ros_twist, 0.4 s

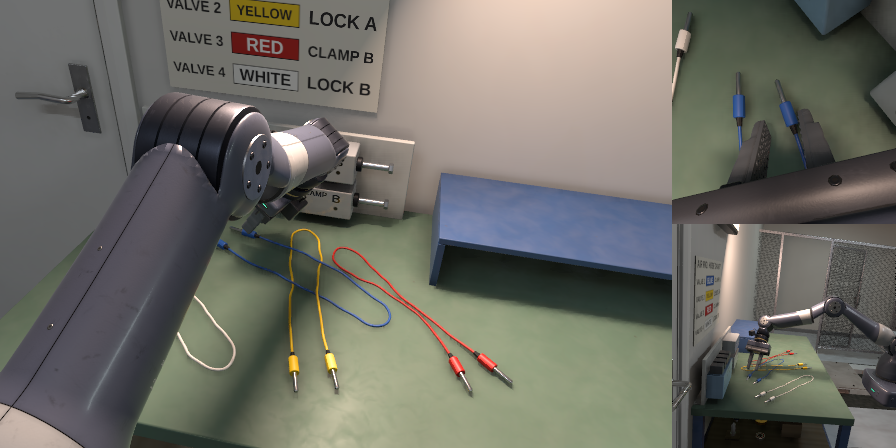R 747 46 45, 19 54 -82, 95 -31 1, 29. Base. Camera 33 -210 555, 82 13 -56, 19 -98 6

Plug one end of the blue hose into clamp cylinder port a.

twist: {linear: {x: 0.015, y: 0.024, z: -0.058}, angular: {x: 0.01, y: 0.01, z: -0.01}}
gripper: {position: 0.029}
cmd_vel: {linear: {x: 0.000, y: 0.000}, angular: {z: 0.000}}
